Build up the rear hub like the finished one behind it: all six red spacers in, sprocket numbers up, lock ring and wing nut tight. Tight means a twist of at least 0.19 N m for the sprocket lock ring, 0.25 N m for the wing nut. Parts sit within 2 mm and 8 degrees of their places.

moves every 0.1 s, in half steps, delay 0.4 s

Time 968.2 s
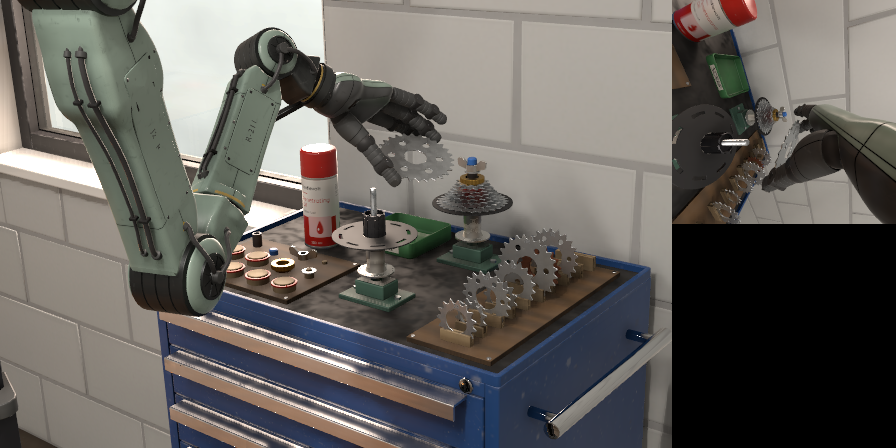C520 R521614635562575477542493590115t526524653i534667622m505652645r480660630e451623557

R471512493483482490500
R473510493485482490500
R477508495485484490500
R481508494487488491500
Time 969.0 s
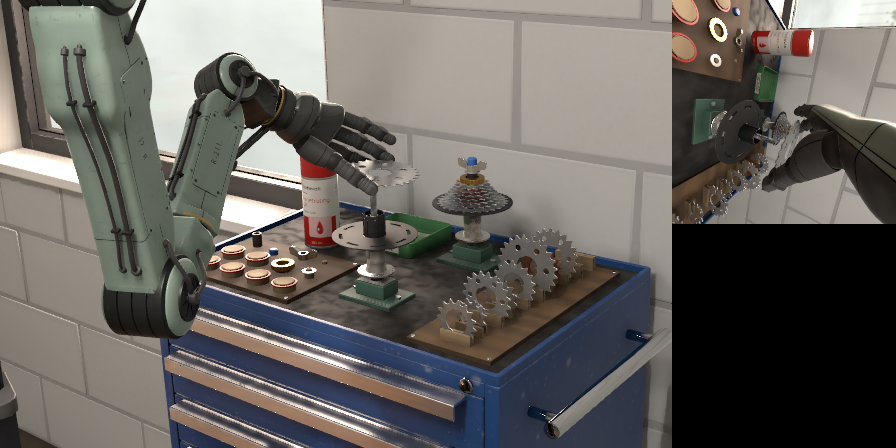C520 R510618633579557479516513598115t526524653i534667622m505652645r480660630e444626547

hold
R500508500500500498500
R498516500
R498522502500500496500
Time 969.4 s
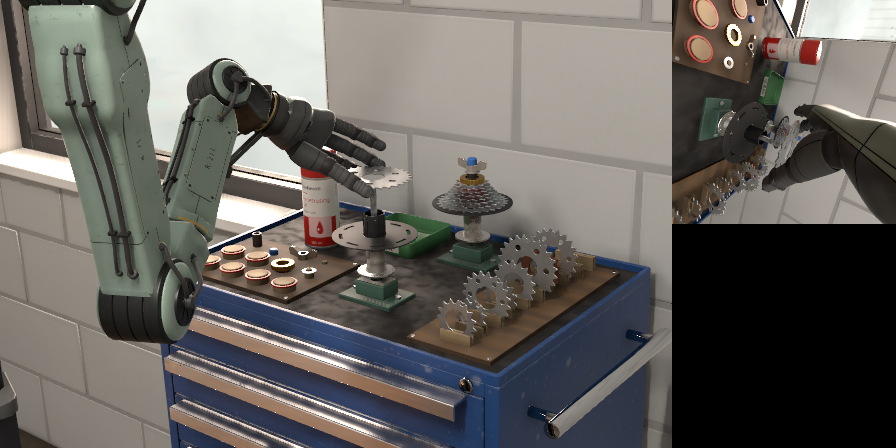C520 R508619632582555481512517598115t526524653i534667622m505652645r480660630e443626545

R500528502500500496500
R500532500
R500534500
R498532500
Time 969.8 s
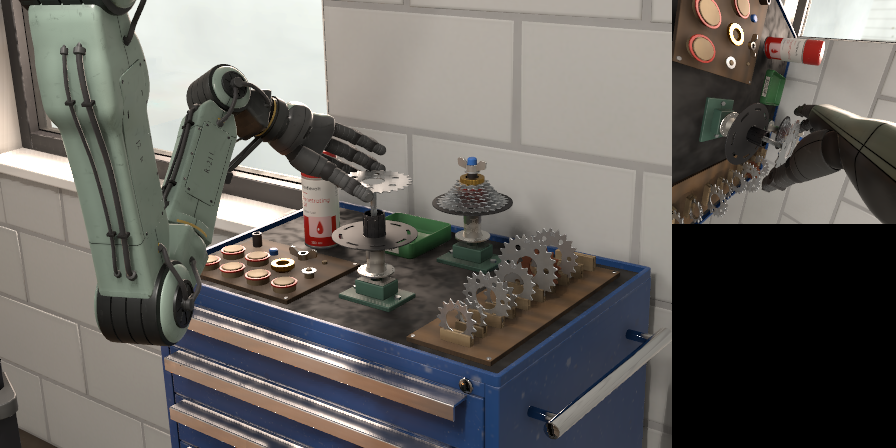C520 R508622633582553480513517598115t526524653i534667622m505652645r480660630e443627543

R498528498
R500520498
R500512500
R500506500
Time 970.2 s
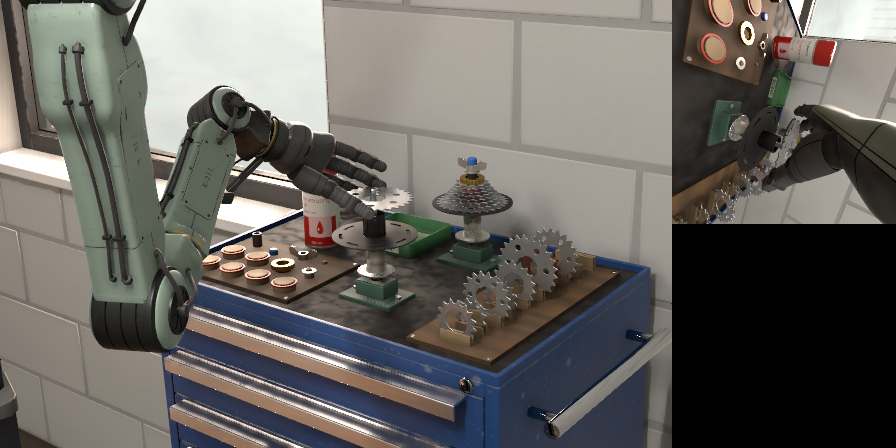C520 R508629633583552480513517598115t526524653i534667622m505652645r480660630e442627540

hold
hold
hold
R500500500500500498500
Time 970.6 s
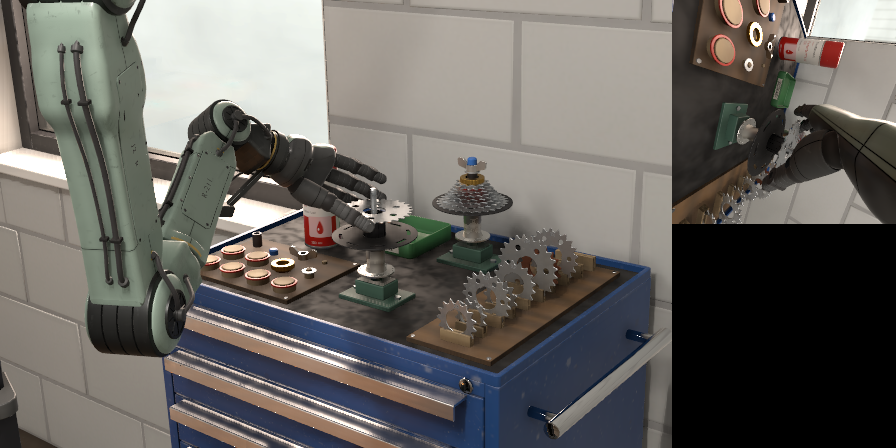C520 R508633633583552480513517598115t526524653i534667622m505652645r480660630e442627538

hold
R498502498
R498504498500498498500
hold
R500504500
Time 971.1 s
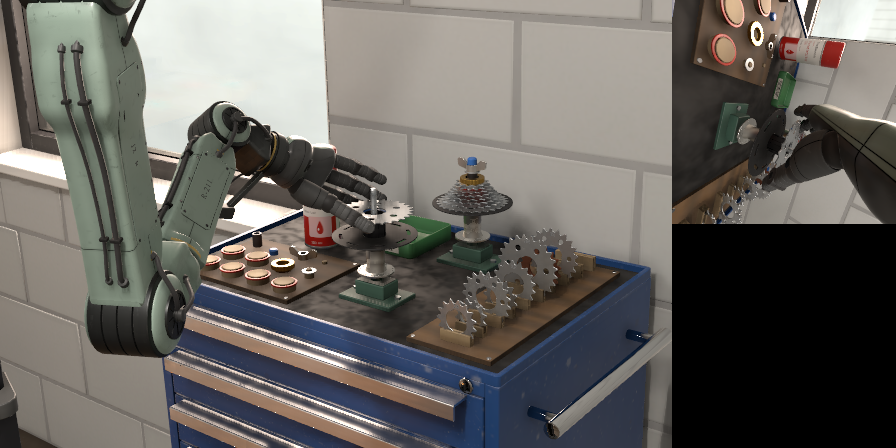C520 R508633633583552480513517598115t526524653i534667622m505652645r480660630e441627538

hold
R502504500
R500500500
R500498500
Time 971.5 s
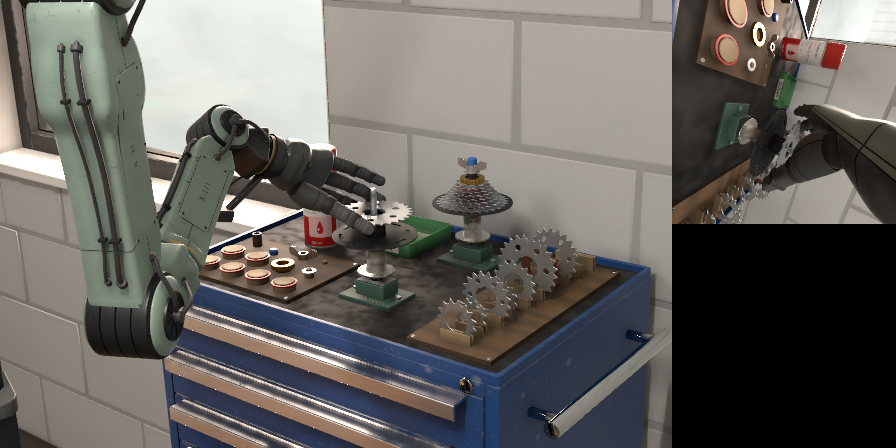C520 R508634633584551481512517598115t526524653i534667622m504652645r480660630e441627537

hold
hold
hold
hold
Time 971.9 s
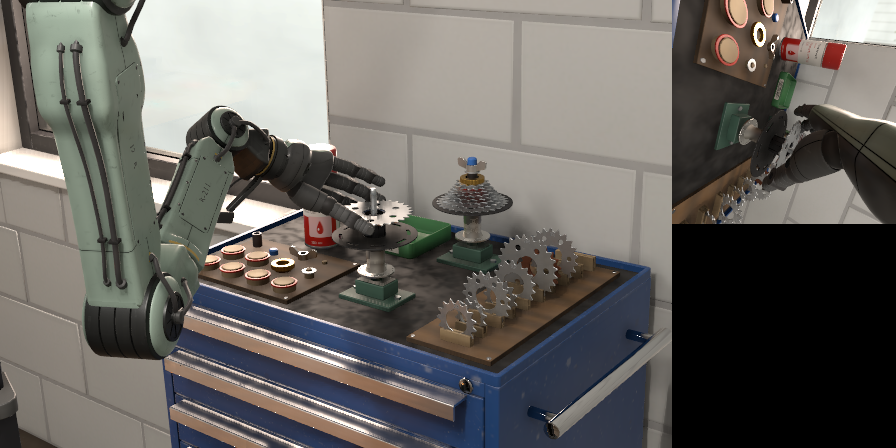C520 R508634633584551481512517598115t525524653i534667622m504652645r480660630e441627536

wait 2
R500502502
hold
R502502500
hold
R500502500
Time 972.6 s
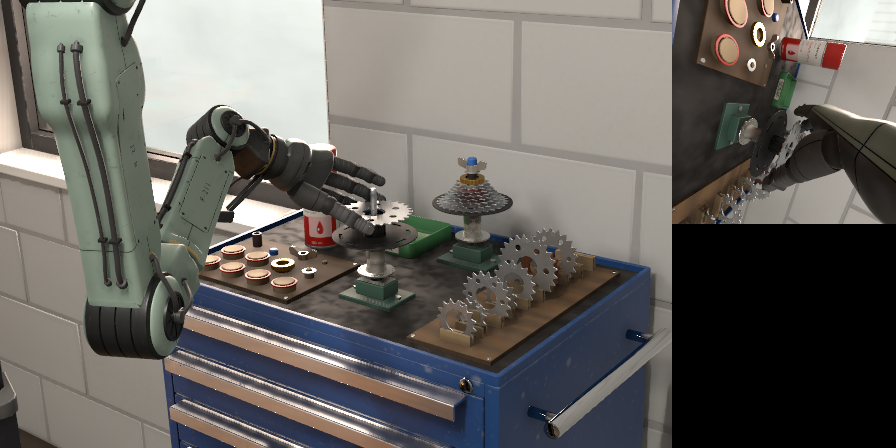C520 R508634633584551481512517598115t525524653i534667622m504652645r480660630e441627537

R500504500
hold
R500502500
R500502500
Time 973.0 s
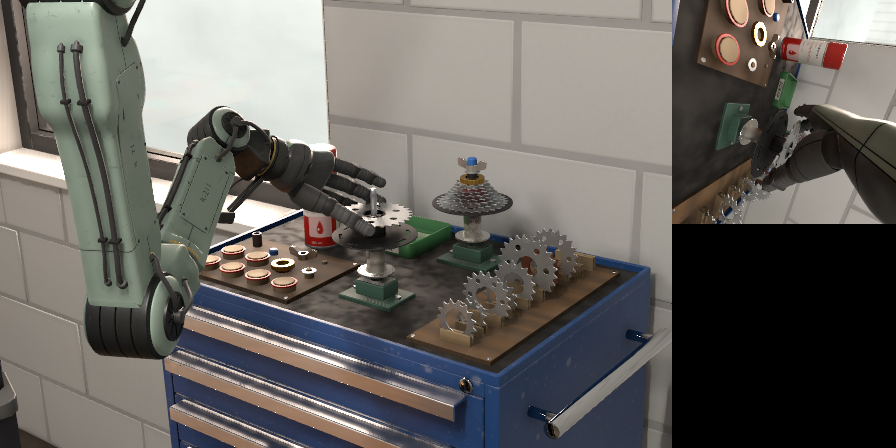C520 R508634633584551481512517598115t526524653i534667622m505652645r480660630e441627537

R500502498
R500502498
hold
hold
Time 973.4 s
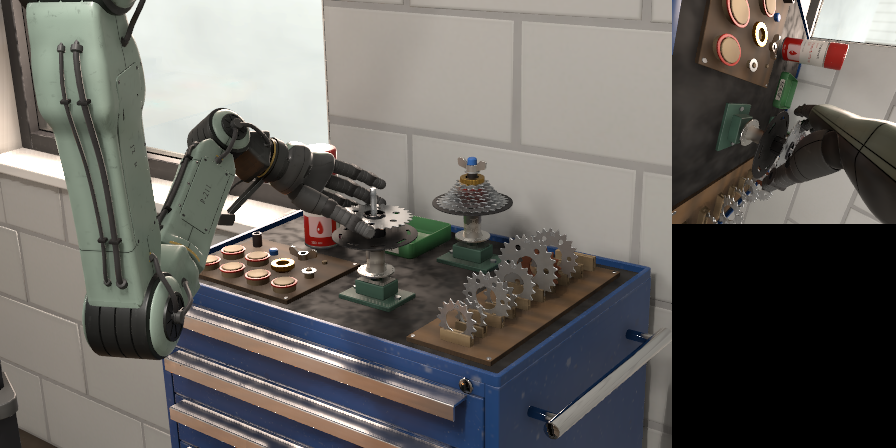C520 R508635633584551481512517598115t526524653i534667622m505652645r480660630e441627536

hold
R500500500
hold
R500502500
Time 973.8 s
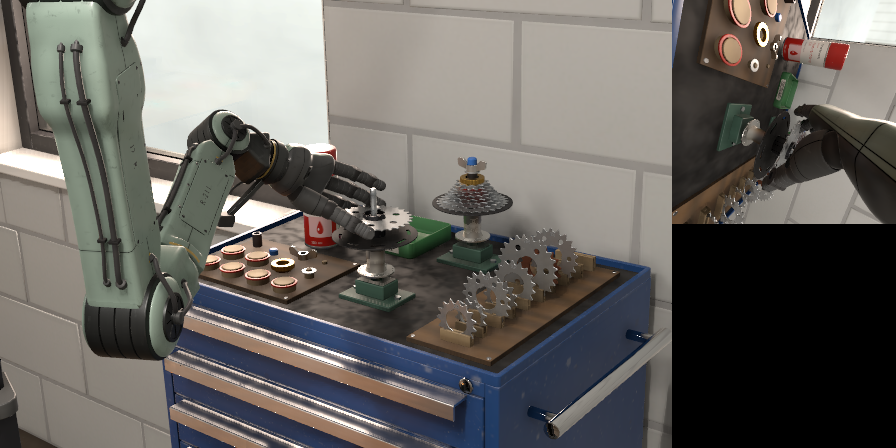C520 R508636633584551481512517598115t526524653i534667622m505652645r480660630e441627536

R500504500
R500506500
R500508500
R500508500
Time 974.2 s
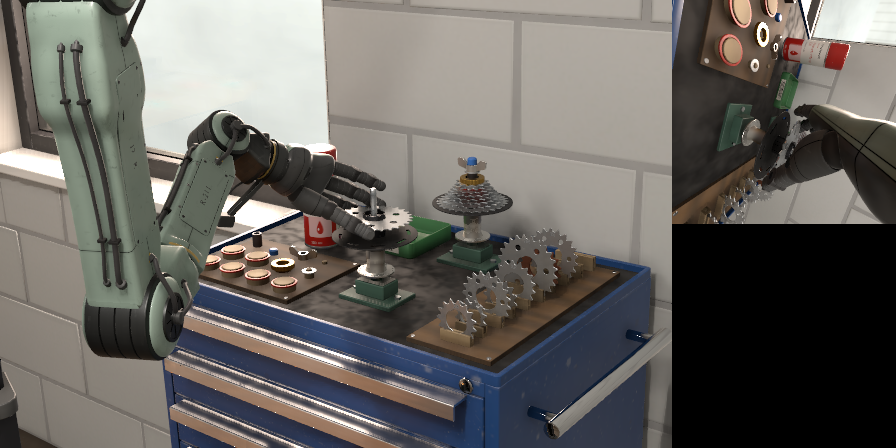C520 R508636633584551481512517598115t526524653i534667622m505652645r480660630e441627536

R500508500
R500508500
R500506500
R500506500
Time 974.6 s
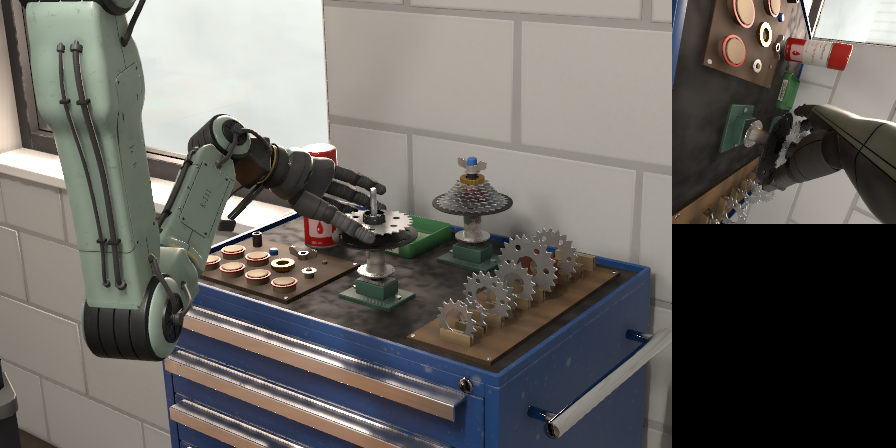C520 R508637633584551481512517598115t526524653i534667622m505652645r480660630e441627536

hold
R500502500
hold
hold
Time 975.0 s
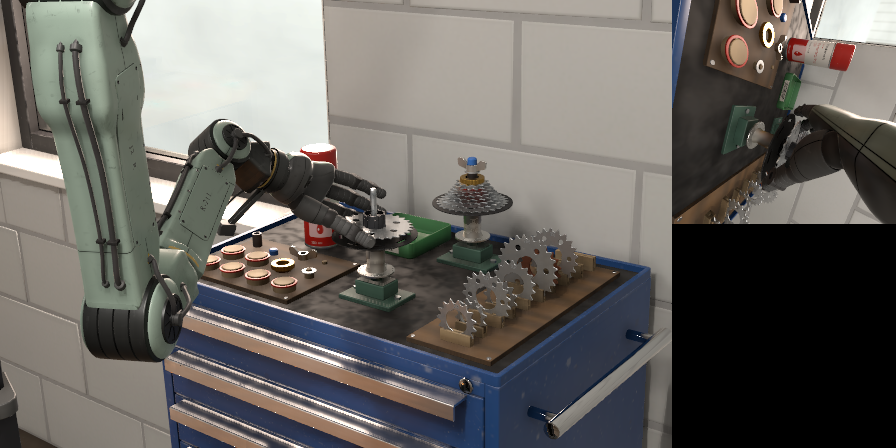C520 R508639633584551481512517598115t526524653i534667622m505652645r480660630e441628535

Rt501492500m500506497
Rt502495500
Rt503496500m500506497
Rt498499500m500506497
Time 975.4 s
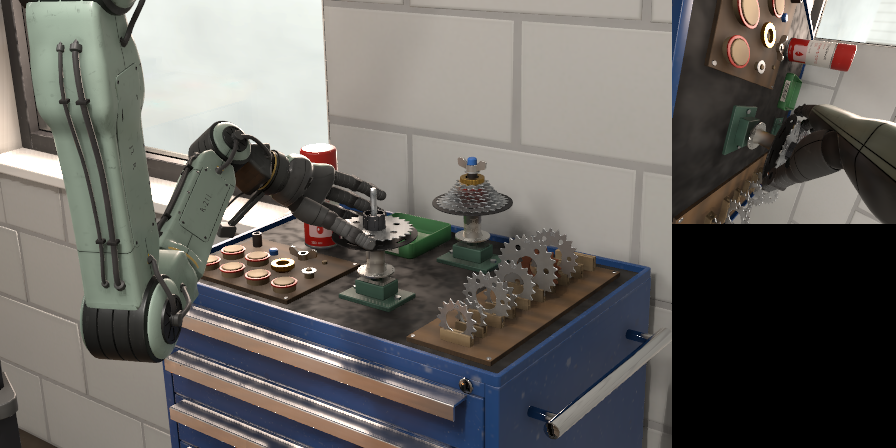C520 R508640633584551481512517598115t526524653i534667622m505652645r480660630e441628535

Rt495500500m500506496
Rm500505497
Rt497500500
hold
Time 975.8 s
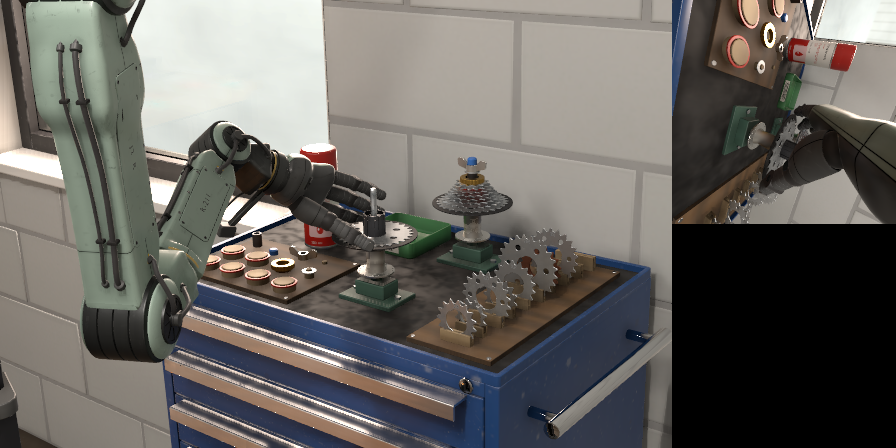C520 R508640633584551481512517598115t528519653i534667622m505660641r480660630e441628535

hold
R496492500m501500499
R492484501
R488476501
R482470502
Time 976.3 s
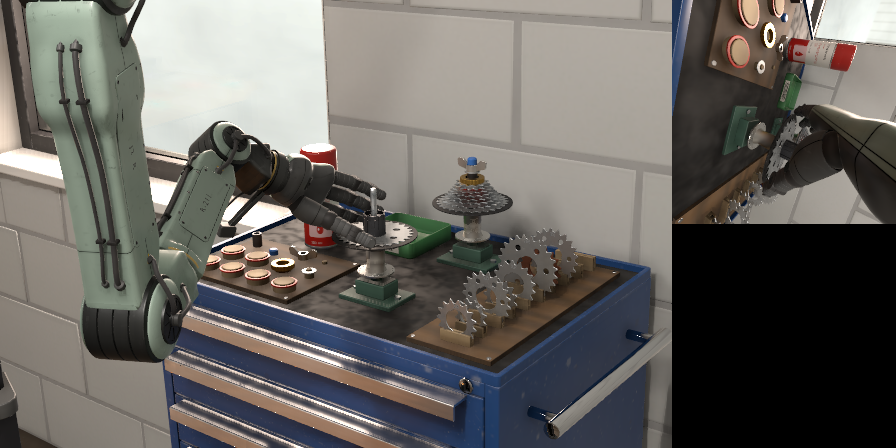C520 R508640633584551481512517598115t522519653i534667622m505665638r480660630e441628535

R468476506
R457486507
R459492507
R464496506
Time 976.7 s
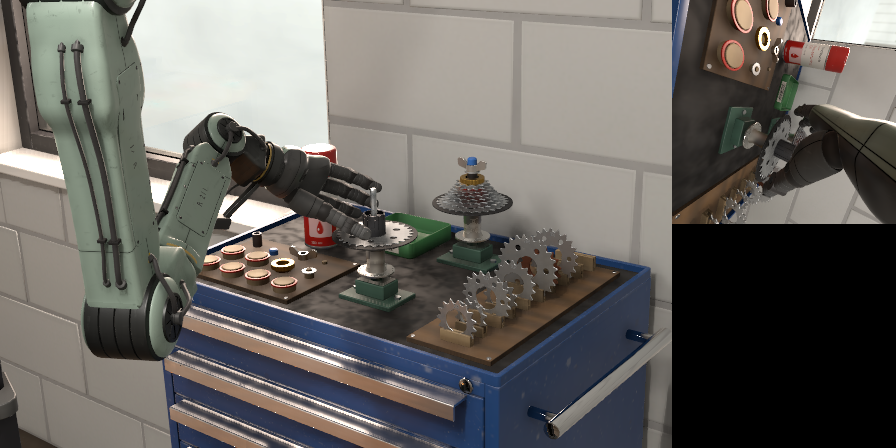C520 R505635633584551481512517598115t522519653i534667622m506665637r480660630e441627536

R474500503
R484502502
R492502501
hold
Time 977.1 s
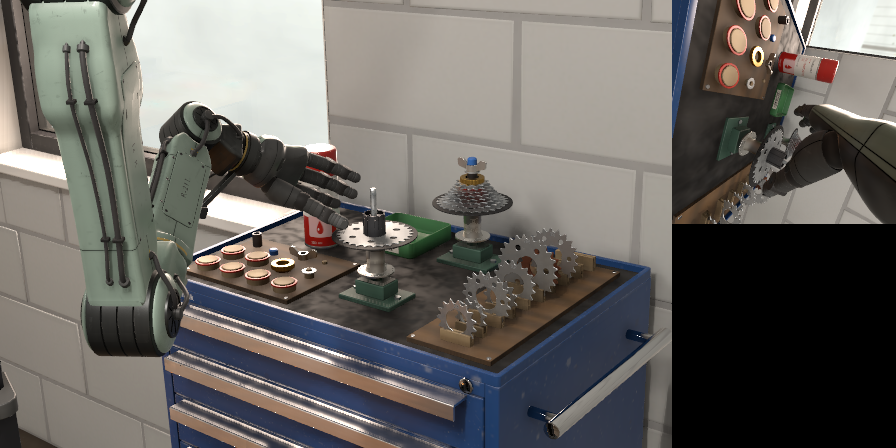C520 R497632635584551481512517598115t522519653i534667622m506665637r480660630e440627537

hold
R496502502502500502500t498484498i497481515m500471511r504468515
R491504505504498504500t497477495i494447528m500456512r504462516
R485506506505496505500t498485495i494449523m500461508r503467510
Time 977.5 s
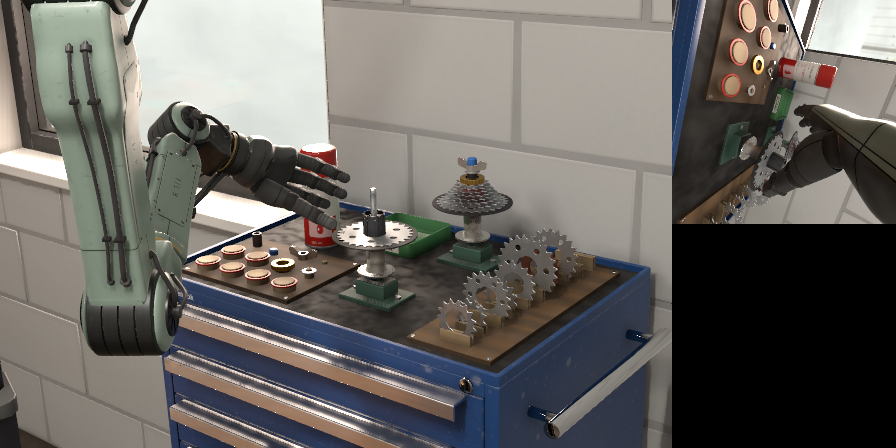C520 R494633635584551481512517598115t522518653i534667622m506665637r480660630e440627538

R481508508507496507500t499498497i497464510m499477502r501483502
R479510511509496509500i499483502m499489500r500488500
R479512512509494509500t499504500i500489501m500491500r500489500
R477512513511494509500t500505499i500490500m500491500r500490500
R475512513511494509500t500508500i500489500m500490500r500490500
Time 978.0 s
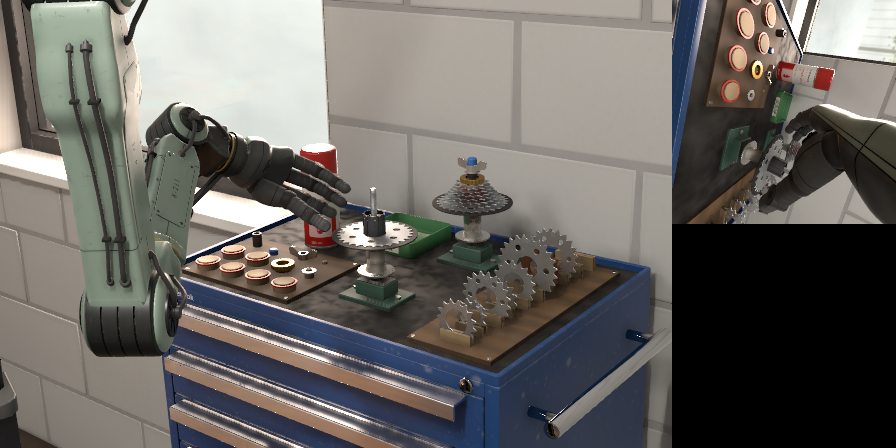C520 R491634637583554484510514599099t520500649i527615649m506620649r484620645e440627537

R475514513509494509500t500510500i500495500m500489500r500490500
R477516513509494509500t500511500i500496500m500489500r500489500
R479518511509494509500t500501500m500499500r500495500
R481518510509494509500t501513499i500489499m500497500r500496500
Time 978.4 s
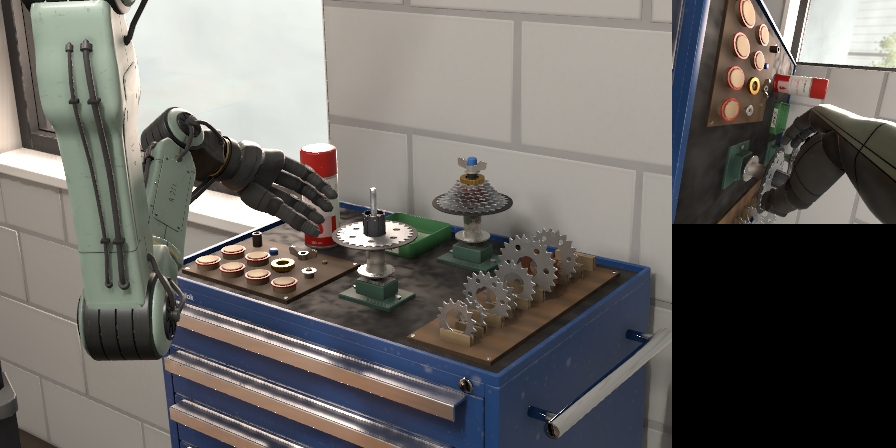C520 R486637640579560492505507600077t519507649i527599650m505607650r484606645e439628534

R481520510509494507500t500501500i500499500m500497500
R481522510509496507500t500502500m500495500
R483524508507496505500
R485526508507496505500
